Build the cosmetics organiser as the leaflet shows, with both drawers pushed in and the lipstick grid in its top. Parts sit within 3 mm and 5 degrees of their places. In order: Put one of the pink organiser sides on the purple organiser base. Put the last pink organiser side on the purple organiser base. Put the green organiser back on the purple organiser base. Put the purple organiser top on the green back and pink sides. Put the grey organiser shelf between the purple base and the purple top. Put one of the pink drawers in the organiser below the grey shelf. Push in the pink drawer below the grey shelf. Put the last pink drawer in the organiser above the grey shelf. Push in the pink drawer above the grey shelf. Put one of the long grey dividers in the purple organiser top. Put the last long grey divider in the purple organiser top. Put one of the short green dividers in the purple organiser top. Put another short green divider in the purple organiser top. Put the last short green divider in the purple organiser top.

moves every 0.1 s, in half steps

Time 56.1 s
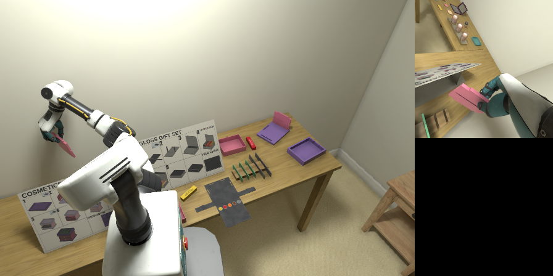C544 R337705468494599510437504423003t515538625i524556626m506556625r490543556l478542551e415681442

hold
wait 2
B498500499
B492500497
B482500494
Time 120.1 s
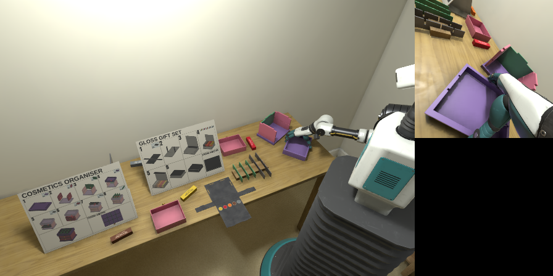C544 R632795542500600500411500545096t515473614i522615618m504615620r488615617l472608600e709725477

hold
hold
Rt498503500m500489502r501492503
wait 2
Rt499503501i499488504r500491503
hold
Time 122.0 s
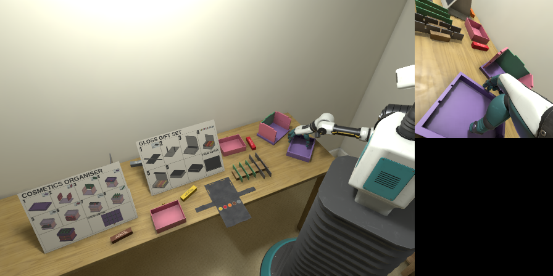C544 R632792541500600500411500545085t515494624i521593626m504594625r488603622l472593608e711723479

Rt500508503i500492500
Rt500506501i500495500m500496500l500497500
Rt500505500i500496500m500497500
hold
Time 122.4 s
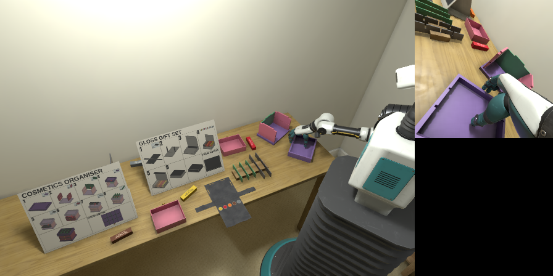C544 R632792541500600500411500545068t515504626i521586626m504587625r488603622l472585609e711723479

Rt500502500i500497500m500497500l500499500
Rt500502500i500497500l500498500
Ri500496500m500497500l500498500
Rl500498500
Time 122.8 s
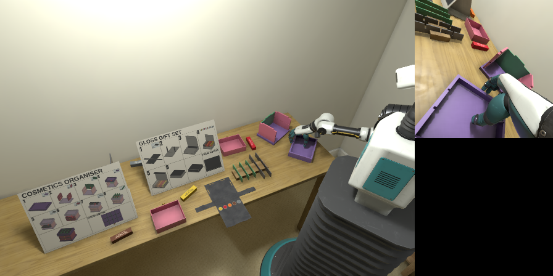C544 R632792541500600500411500545062t515507626i521584626m504584625r488603622l472583609e711723479

Rt500501500i500497500m500497500
Rt500502500i500497500l500498500
hold
Rt500502499
Ri500497499m500498499l500499500
Rt500502499m500497499l500498500
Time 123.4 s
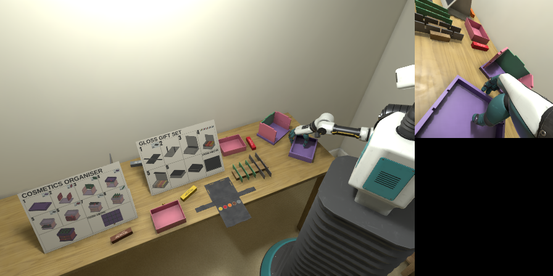C544 R632792541500600500411500545056t515510625i521581625m504581625r488603622l473581609e711723479

Rt500503500i500495500m500495500l500496500
Rt500501499l500496500
Rt500502499i500495500m500495500l500496500
Rt500503500i500495500m500495500l500495500
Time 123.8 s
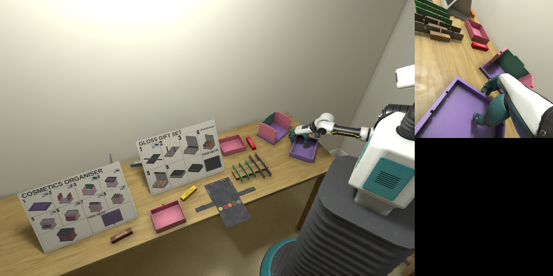C544 R632792541500600500411500545051t515512625i521577625m504578625r488603622l473576609e711723479

Rt500504500i500494500m500494500l500495500
Rt500504500i500494500m500495500l500495500
Rt500504499i500494499m500495499l500496500
Rt500505499i500494499m500495499l500496500
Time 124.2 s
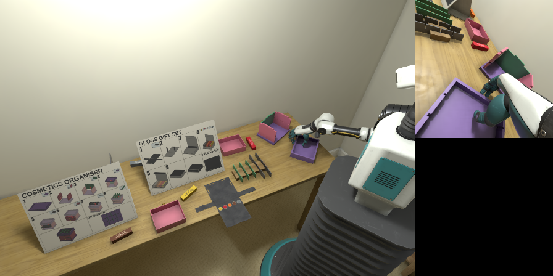C544 R632792541500600500411500545039t516517624i521571625m504571625r488603622l473570609e711723479

Ri500495499m500495499l500496500
Rt500503500i500496500m500496500
Rt500503500i500496500m500496500l500497500
Rt500503500i500496500l500497500
Rt500503500i500496500m500496500l500497500
Rt500503500i500496500m500496500l500497500
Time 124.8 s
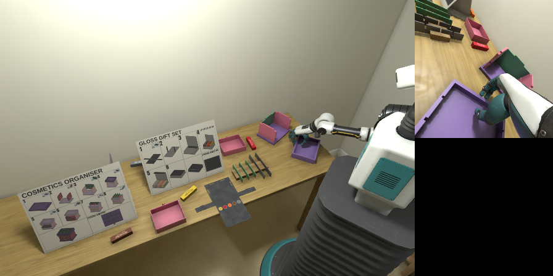C544 R632792541500600500411500545027t516523624i521565625m504565625r488603622l473564609e711723479

Rt500503500i500496500m500496500l500497500
Rt500503499i500496499m500496499l500497500
Rt500503499i500496499m500496499l500497500
Rt500503499i500496499l500497500
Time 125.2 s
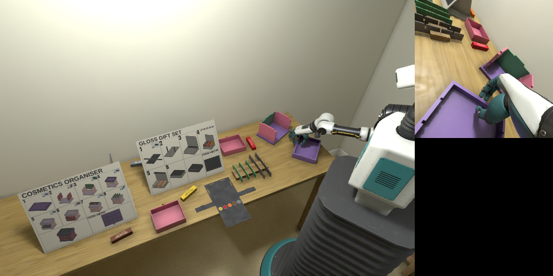C544 R632792541500600500411500545019t516527623i521561625m504561624r488603622l473560609e711723479

Rt500502500
Rm500498500
Ri500498500
Rt500501500m500498500l500499500
Ri500498500m500498500
Rt500501500
Rt499498500i500502500m500503500r500495501l499504501
Rt499492501i500512501m500511501r500485501l499511501
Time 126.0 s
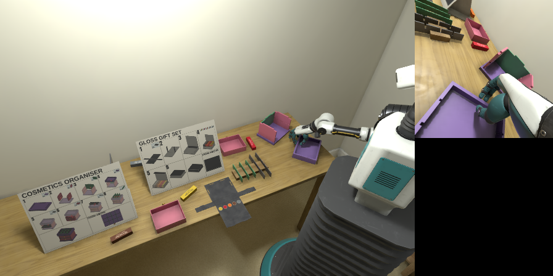C544 R632792541500600500411500545018t516528623i521560625m504561625r488600623l472560610e711723479

Rt499487501i500518500m500516500r500482501l499519500
Ri500516500m500515500r500483499l500513500
Rl501511499
Ri500503500l500507499
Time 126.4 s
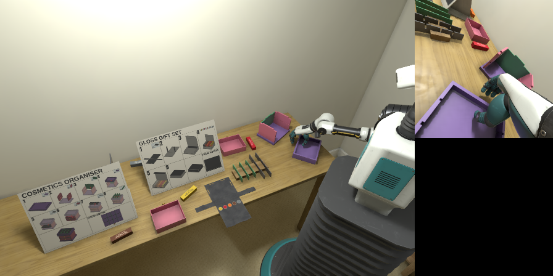C544 R632792541500600500411500545047t515516624i521578625m504578625r488580622l473578610e711723479

Rt500499500
R498496500l500502500
R498486500
R498472500
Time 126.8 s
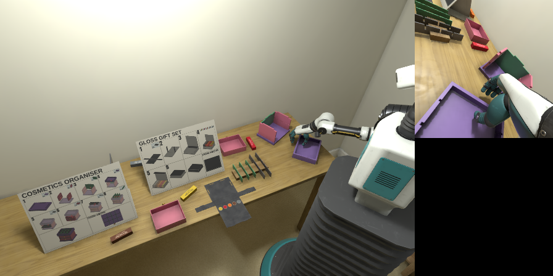C544 R632791541500600500411500545047t515516624i521578625m504578625r488579622l473581609e711722479

R500450498
R502436498
R500442498
R498462498
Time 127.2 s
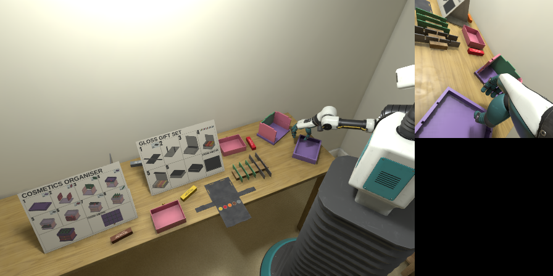C544 R632779541500600500411500545047t515516624i521578625m504578625r488579622l473581609e717713485

R498482498
R498492500
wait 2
Rt500499500i500501500
Rt500494501i500507502m500504501r500495498l500499500
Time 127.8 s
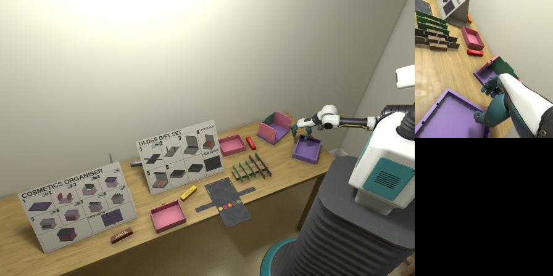C544 R632778541500600500411500545048t515516624i521578625m504578625r488579622l473581609e718711487

Rt500485502i501514502m500513502r500480489l502485498
Rt500477500i502521500m501521501r502463467l505467486
Rt500479497i502519497m502522499r502469452l506462465
Rm502515498l504476456
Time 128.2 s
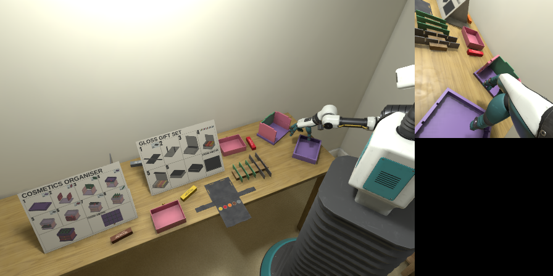C544 R632778542500600500411500545092t515493624i523601626m505599626r489542588l477546593e718711487

Rl501493468
Rl500500488
Rr500500498
Rr500500498l500500498
Rr500500498
Rr500500498
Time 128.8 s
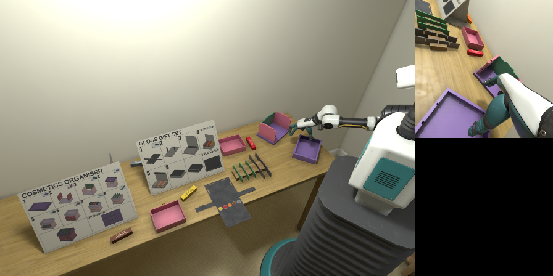C544 R632778542500600500411500545096t515488623i523602626m506606625r490540568l478539560e718711487

Rr500500498
hold
Rr500501499
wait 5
B496499494
B487498479
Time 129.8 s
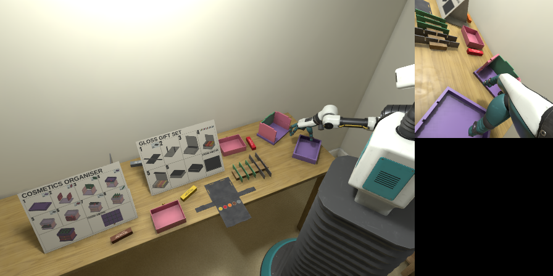C544 R635778542500600500411500546096t515488623i523602626m506606625r490540566l478539560e719711486

B475497462
B466496448
B463495443
B465495445
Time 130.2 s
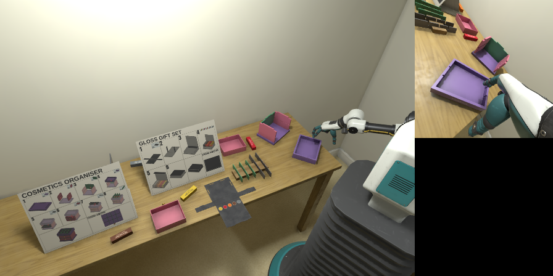C544 R670778534500600500419500559096t515488623i523602626m506606625r490540566l478539560e742710469

B473496458
B485498477
hold
hold
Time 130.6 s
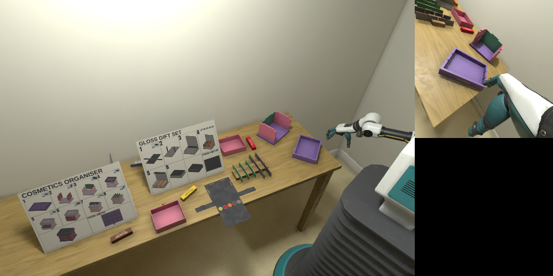C544 R682778530500600500423500564096t515487623i523602626m506606625r490540566l478539560e752712457

hold
hold
hold
hold
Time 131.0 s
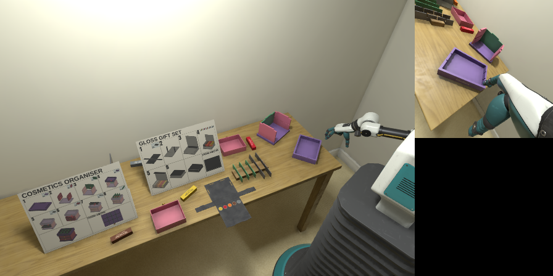C544 R681778530500600500423500564096t515487623i523602626m506606625r490540566l478539560e753711457

hold
hold
hold
hold
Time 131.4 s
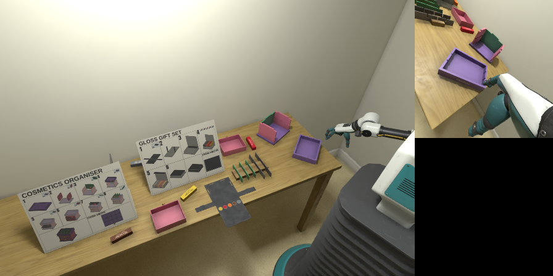C544 R681778530500600500423500564096t515487623i523602626m506606625r490540566l478539560e753711457

hold
hold
hold
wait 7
R484502497504494506500t500514502i501494500m500491500
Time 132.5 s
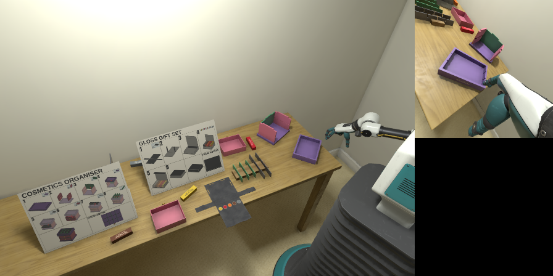C544 R681778530500600500423499564096t515488623i523602626m506606625r490540566l478539560e753711457

R466510496507488514500t500518502i501490500m500487500
R446516493511482521500t500516501i500490499m500487500
R431520491517478527500t500512500i500491499m500487500
R429520488519478527500t500513500i500488500m500488500
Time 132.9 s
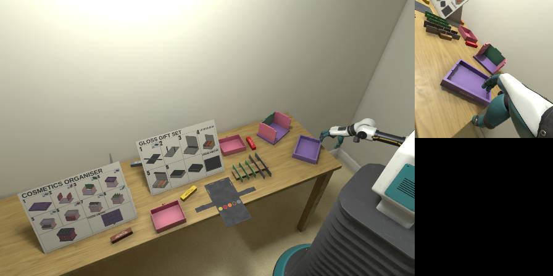C544 R669782529483598509417481552064t515509624i524588625m506588625r490540566l478539560e747719453

R435518489517482525500t500514500i500487500m500488500
R447512491515486521500t500512500i500487500m500488500
R464506494511492513500t500509500i500488500m500488500
R482500495504496506500t500509500i500488500m500488500
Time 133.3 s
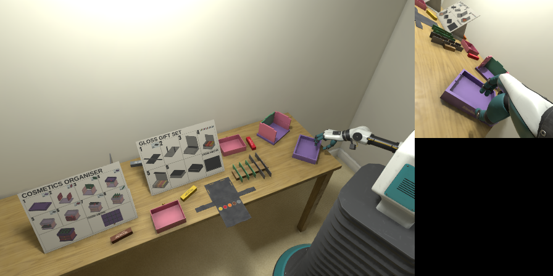C544 R660785528470594515416467542037t515522625i524573625m506574625r490540566l478539560e741726449

Rt501502499i500498500m500498500l501500499
R498498498t502517495i499492498m500492497r500500498l501500498
Rt501503499i500498499m500498499r500500499l501500500
Rt501516496i499490498m499491498r500500498l500500499
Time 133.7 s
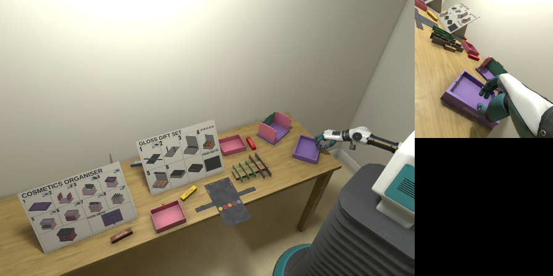C544 R659785527470594515416466542016t516534622i523564624m506566623r490540565l479539559e740726449

Rt499495502i500500501m500499502r500500501l500500501
Rt500506499i500497500m500497500r500500499l500500499
Rt499492502i501504501m500503501r500500501l500500501
Rt500494502m500502501
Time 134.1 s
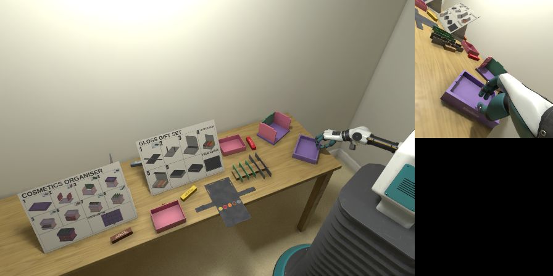C544 R659785527470594515416466542014t515534623i524563625m506564624r490540565l479539559e740726449

hold
Ri500501501
Rt500499500
R500498498
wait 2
R498496498
hold
R498504500
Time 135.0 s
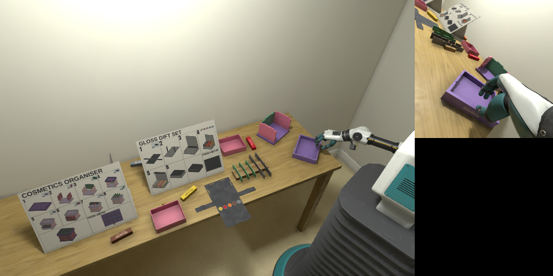C544 R659785527470594515416466542021t515529624i524565626m506565625r490540566l478539560e741726449

R498518502500498500500
R496532502
R496544502
R496544502
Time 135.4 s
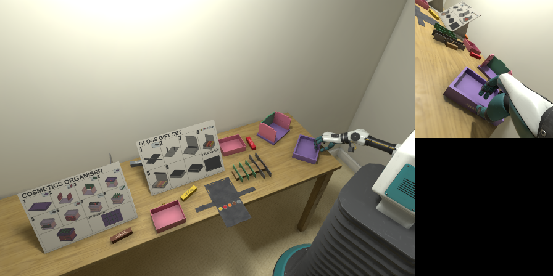C544 R659791528469594515415466541021t515529624i524565626m506565625r490540566l478539560e737729449

R496534500
R498520500502500500500
hold
hold
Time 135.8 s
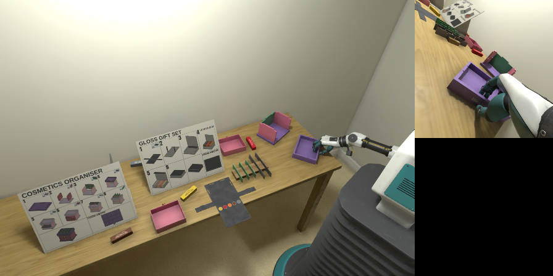C544 R659797528469594515416465541021t515529624i524565626m506565625r490540566l478539560e734731449

hold
R502496498t500505500i500494500m500495500
R504496496
Ri500493500m500495500
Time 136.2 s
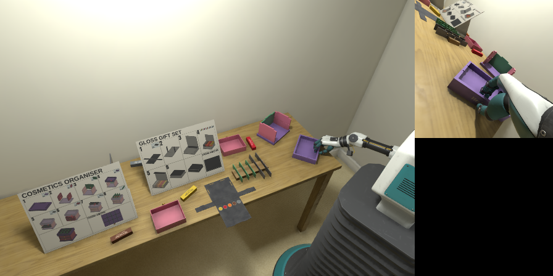C544 R659796528469594516415466541014t515532624i524561626m506562626r490540566l478539560e734730449

R500498498t500504500i500493500m500495500
Rt500504500i500493500m500495500
Rt500504500i500498499m500494500
Rt500501499i499496498m500499499
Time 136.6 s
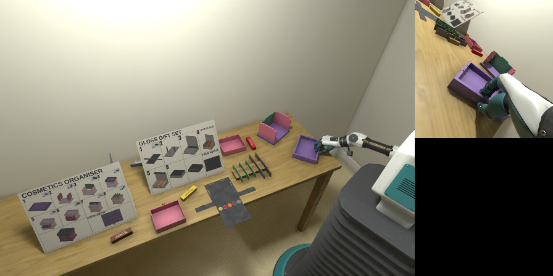C544 R660796528469594516415466541006t515536625i525556626m506556626r490540566l478539560e734730449

Rt501516494i497489496m500493496r500500499l501500499
Rt503531485i495481492m499486491r500500497l501500497
Rt505539478i494477489m498481489
Rt506538478i496477489r500500497l501500497
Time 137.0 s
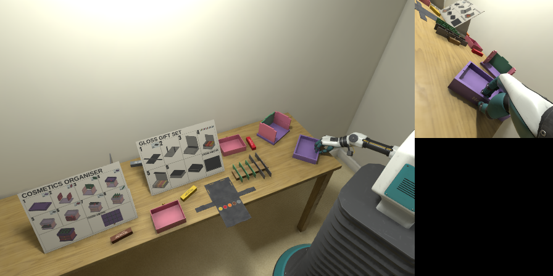C544 R660797528469594515415466541002t515538623i523555626m507556625r490540563l479539557e734730449

R498494498m498481489r500500497l501500497
R496490498t505537479
R496486500r500500497l500500498
R498480500
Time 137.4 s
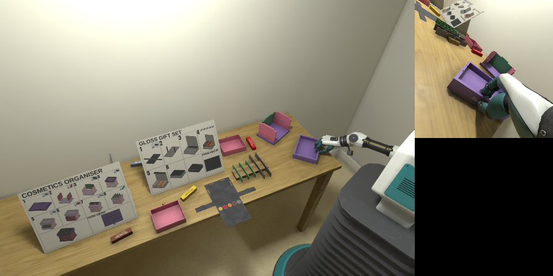C544 R660796528470594515415466541002t515538623i524555626m506556625r490540560l479539554e735730449

R498478500r500501497l500501498
R498478498
R498480498500500502500
R498486498m499480488r500501498l500501499
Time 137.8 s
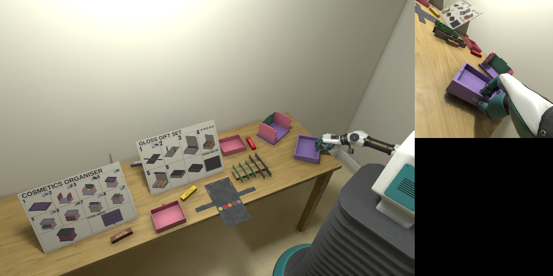C544 R660793528470594515415466541002t514538623i524554626m506556626r490541558l479540552e736729449

hold
hold
R498494498502500502500t507537479m498479487r499502499l500501499
hold
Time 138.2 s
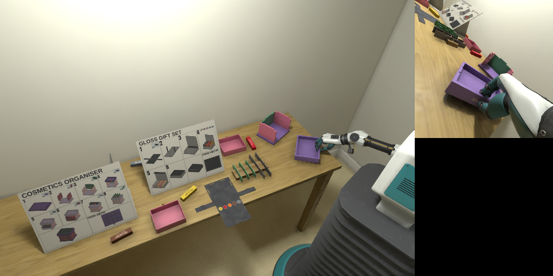C544 R660793528469594515415466541002t514538623i524554626m507557626r490542556l478542551e736729449

hold
R494474500500502504500
R488454503500506504500
R480436507502512504500
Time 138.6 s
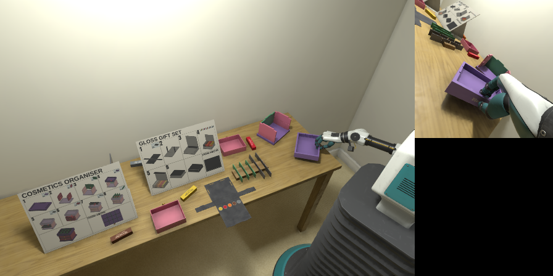C544 R659789529469594516417465543002t514538623i524554626m507557626r490543556l478542551e738728449

R474430509502516504500
R463428512504522506500
R453434512504528506500
R445434515504530508500
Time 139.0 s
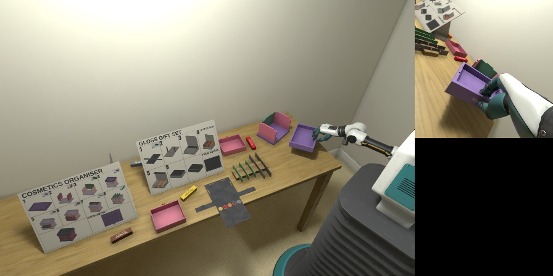C544 R651774532470593523426462556002t514538623i524554626m507557626r490543556l478542551e734732446

R443432519504532508500
R445434519504530506500
R449440517504528506500t509537479m498478486
R459452512504522506500
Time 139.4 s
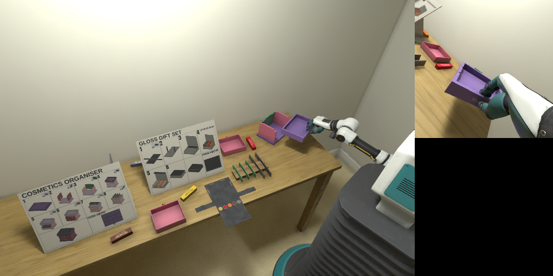C544 R641763536472591530439459568002t514538623i524554626m507557626r490543556l478542551e718739442

R470464507504518504500
R486478503
hold
R500494498502500502500
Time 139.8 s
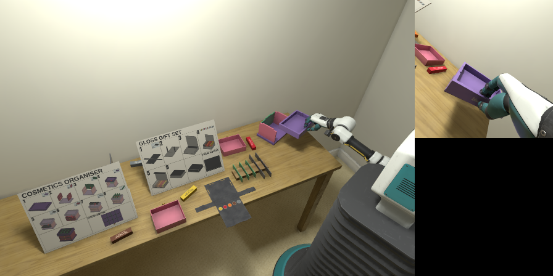C544 R638759538473590533445457572002t515538623i524554626m506556626r490543556l478542551e710741441

hold
hold
R485494511
R469494526502498502500
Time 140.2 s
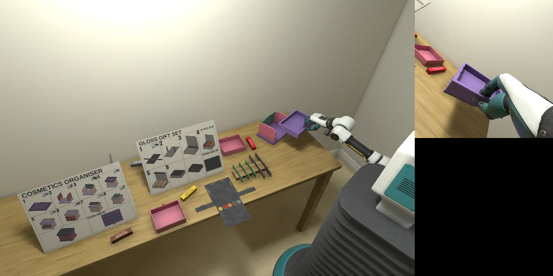C544 R636759539473590533445457572002t515538623i524554626m506556626r490543556l478542551e709742442

R456492540
R450494547502498500500
R448492551502498500500
R452494550
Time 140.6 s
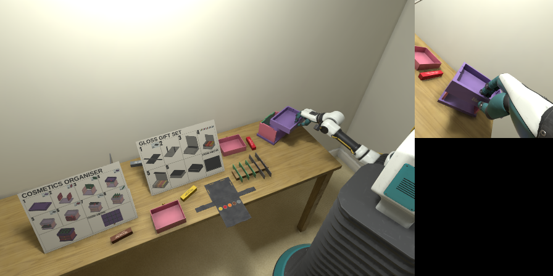C544 R626759550473590533444457571002t515538623i524554626m506556626r490543556l478542551e696740449

R454494548502498502500
R458494544
R464494536502498502500
R471492527
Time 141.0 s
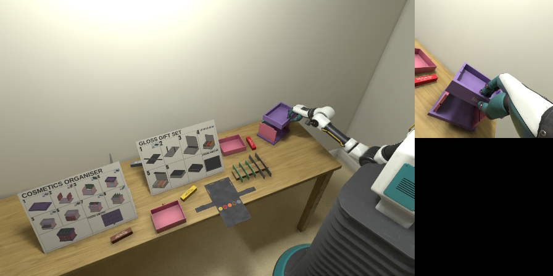C544 R618759559472590532443457570002t515538623i524554626m506556626r490543556l478542551e686737458

R485492513
R496492502
R500494496502500500500
hold
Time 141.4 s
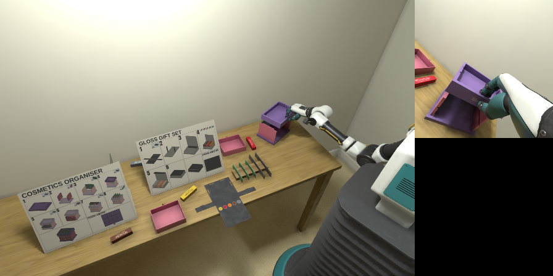C544 R616759560472590532443457570002t515538623i524554626m506556626r490543556l478542551e683735459

R500494496
Rt509537479m498478485
hold
hold
hold
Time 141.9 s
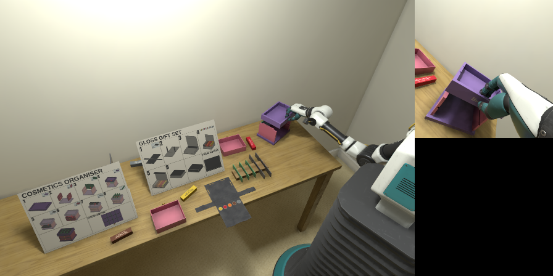C544 R616759560472591532443457570002t515538623i525554626m507556626r490543556l478542551e683735459

hold
R502492496
hold
R502492496
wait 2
R490510502502500502500
R482526509
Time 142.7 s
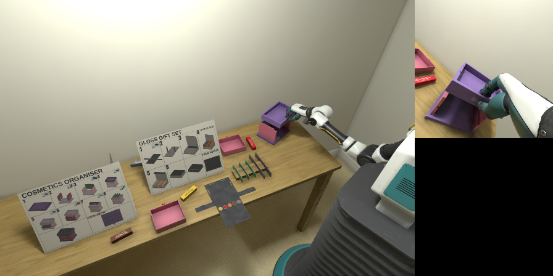C544 R616760561472590533443457570002t515538623i525554626m507556626r490543556l478542551e683735459

R482536509
R490528506504500502500
R498516500t509536479m498477484
hold
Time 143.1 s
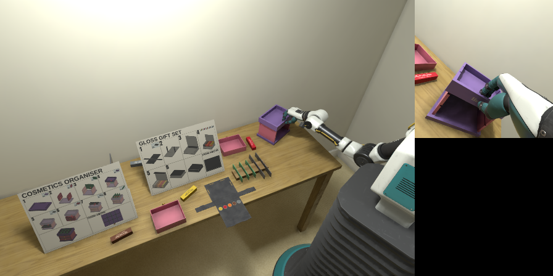C544 R614767563472590533443457570002t515538623i525554626m507556626r490543556l478542551e680734460

hold
hold
Rm499479486
hold
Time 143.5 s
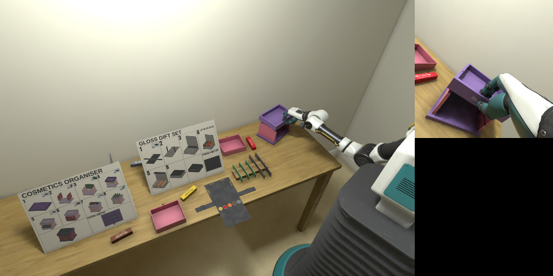C544 R614767563472590533443457570002t516538623i524555626m505555625r490543556l478542551e680734460

hold
R500494498500496500500
R500492498500492500500
R502490500500488500500
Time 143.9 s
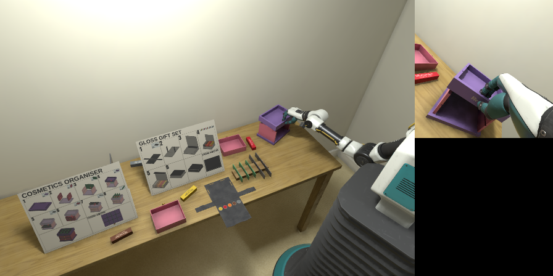C544 R614767563472591532441457568002t517538623i525555626m506555625r490543556l478542551e680734461

R500490500500486500500
R500494500500488500500
R500498498500492500500
R502498496
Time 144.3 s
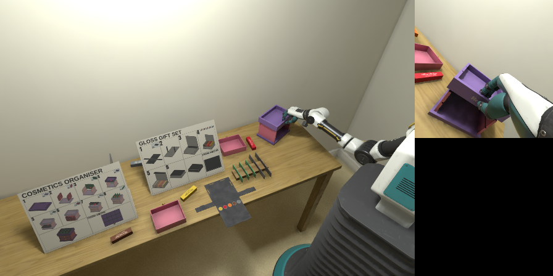C544 R614767563470591529435459564002t517538623i525555626m506555625r490543556l478542551e682733464

hold
R500494496
hold
Rt507536480
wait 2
